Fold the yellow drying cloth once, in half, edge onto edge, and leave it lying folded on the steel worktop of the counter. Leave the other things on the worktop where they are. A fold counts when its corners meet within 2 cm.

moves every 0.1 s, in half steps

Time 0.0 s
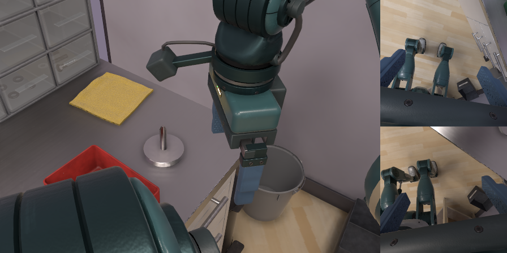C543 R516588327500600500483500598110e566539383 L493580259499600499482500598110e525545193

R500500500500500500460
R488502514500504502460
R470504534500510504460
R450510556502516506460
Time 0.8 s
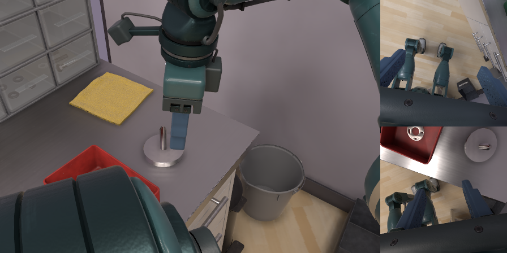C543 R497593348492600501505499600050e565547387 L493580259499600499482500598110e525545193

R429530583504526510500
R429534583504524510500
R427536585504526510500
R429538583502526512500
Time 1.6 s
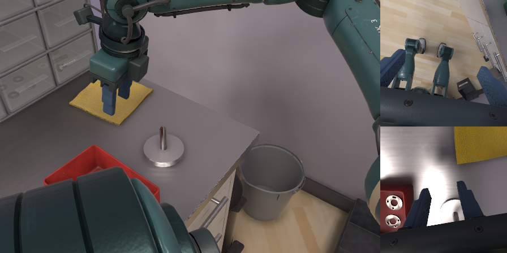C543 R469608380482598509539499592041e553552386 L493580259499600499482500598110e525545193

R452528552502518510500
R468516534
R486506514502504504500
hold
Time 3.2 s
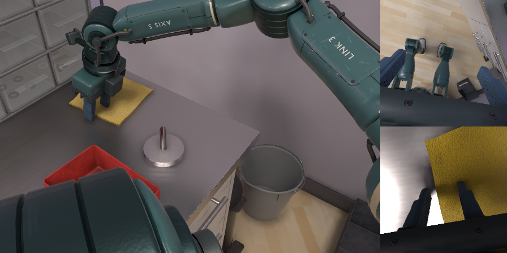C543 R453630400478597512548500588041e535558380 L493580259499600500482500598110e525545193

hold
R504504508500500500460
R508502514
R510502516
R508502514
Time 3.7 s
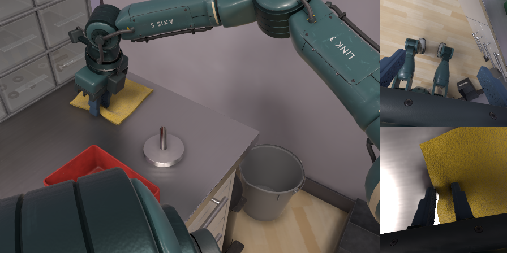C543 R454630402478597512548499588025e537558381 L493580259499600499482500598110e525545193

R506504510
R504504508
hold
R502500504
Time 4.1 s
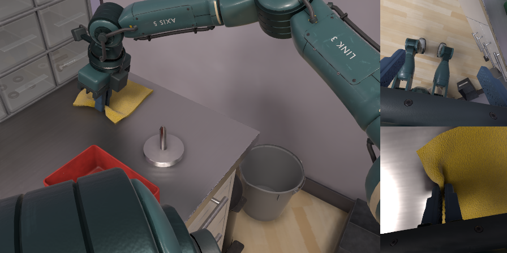C543 R455630404478597512548500588006e537559382 L493580259499600499482500598110e525545193

R504480506
R506458510
R510448518
R516452528
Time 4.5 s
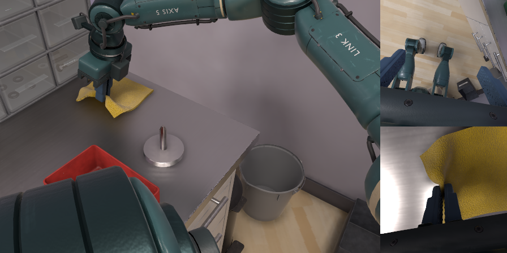C543 R456623406478597512548500588005e540557382 L493580259499600499482500598110e525545193

R520466538
R524480542
R526494544500500498500
R524506544
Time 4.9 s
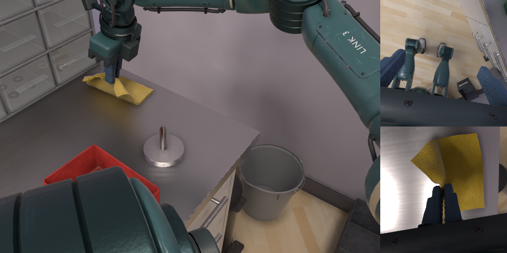C543 R460618414478597512548500588005e543558384 L493580259499600499482500598110e525545193

R520522540
R518534532
R512536520
R506534510
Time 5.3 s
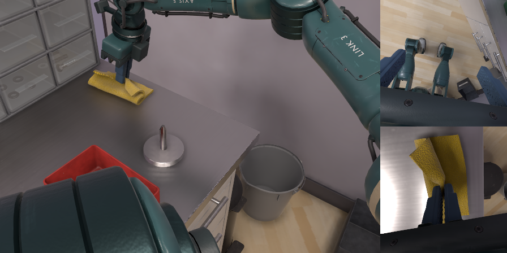C543 R464624421479597512548500588005e544561386 L493580259499600499482500598110e525545193

R502520504
hold
hold
hold
hold
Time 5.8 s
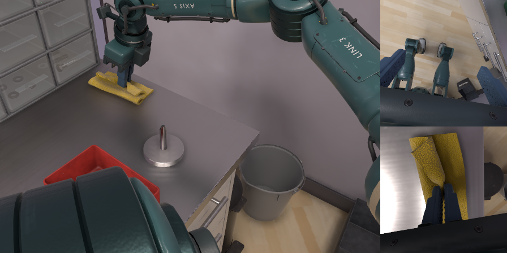C543 R464627422479597512548500588005e544562386 L493580259499600499482500598110e525545193

R502500506500500500540
R506500512500500500540
R508498514500500500540
R508496512500500500536e506512506
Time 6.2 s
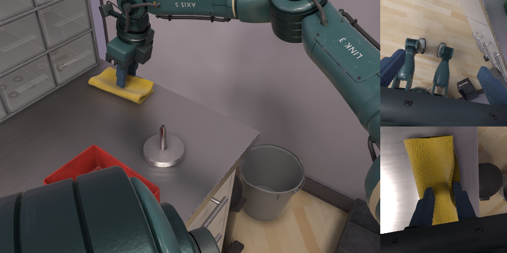C543 R465627424479597512548500588029e545563386 L493580259499600499482500598110e525545193

R506490510e508528510
R508478514e512534510
R514458508e518526512
R520440492e530512512
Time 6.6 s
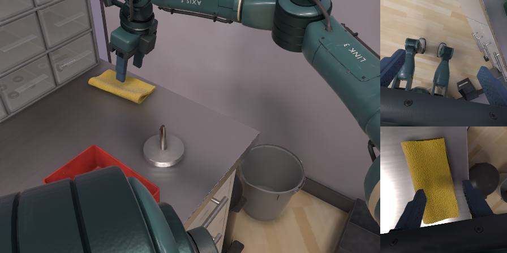C543 R467622426479597512548500588056e547568388 L493580259499600499482500598110e525545193

R526426468e536516516
R530426452500502500500
R526438448
R520456454
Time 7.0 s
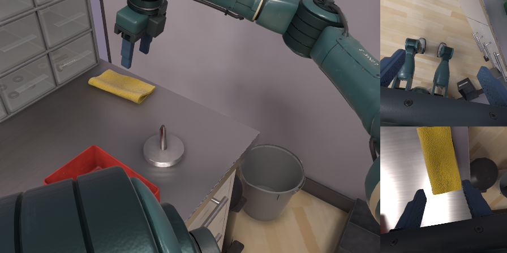C543 R474606417478597512548500588056e555574391 L493580259499600499482500598110e525545193

R510478472
hold
hold
hold
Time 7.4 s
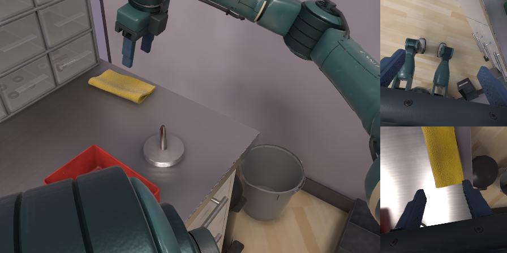C543 R474604414479597512548499588056e556575392 L493580259499600499482500598110e525545193

hold
hold
hold
hold
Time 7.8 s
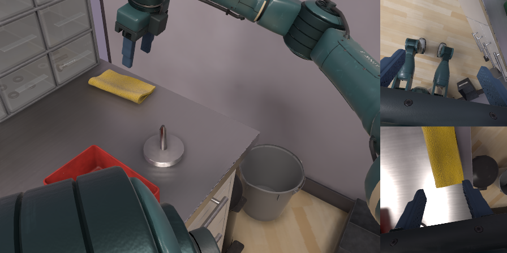C543 R474604414479597512548500588056e556575392 L493580259499600499482500598110e525545193

hold
hold
hold
hold
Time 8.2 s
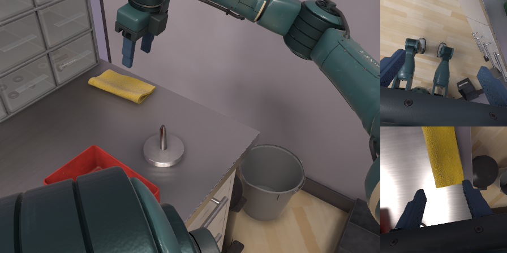C543 R474604414479597512548500588056e556575392 L493580259499600499482500598110e525545193

done
